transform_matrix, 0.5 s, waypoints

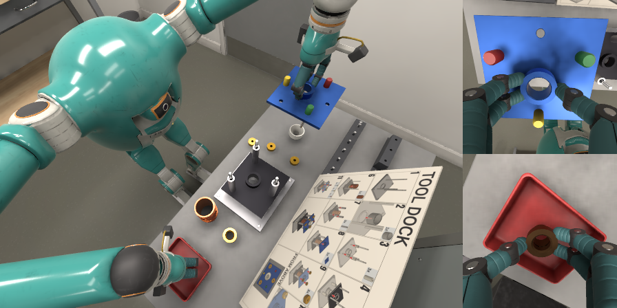R 497 -292 34, 1 0 -100, 78 63 1, 27, tips 0 -22 144, 12 23 146, -12 22 146. L 521 201 258, 0 0 -100, 0 -100 0, 34, tips 0 26 144, 12 -25 146, -12 -25 146. Base. Camera 626 -185 634, -32 34 -88, 79 61 -6
right matrix: -0.630 0.776 0.012 0.497 0.776 0.630 0.003 -0.292 -0.005 0.011 -1.000 0.034; gripper: 0.027; thumb: 0.000 -0.022 0.144; index: 0.012 0.023 0.146; middle: -0.012 0.022 0.146
left matrix: 1.000 -0.001 0.002 0.521 -0.001 -1.000 0.001 0.201 0.002 -0.001 -1.000 0.258; gripper: 0.034; thumb: 0.000 0.026 0.144; index: 0.012 -0.025 0.146; middle: -0.012 -0.025 0.146
base: 0.000 0.000 0.000

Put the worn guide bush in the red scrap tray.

right matrix: -0.634 0.773 0.010 0.497 0.773 0.634 0.010 -0.292 0.001 0.013 -1.000 0.041; gripper: 0.039; thumb: 0.000 -0.029 0.144; index: 0.012 0.030 0.146; middle: -0.012 0.029 0.146
left matrix: 1.000 -0.008 0.005 0.520 -0.008 -1.000 -0.001 0.200 0.005 0.000 -1.000 0.259; gripper: 0.019; thumb: 0.000 -0.011 0.126; index: 0.012 0.008 0.132; middle: -0.012 0.007 0.133
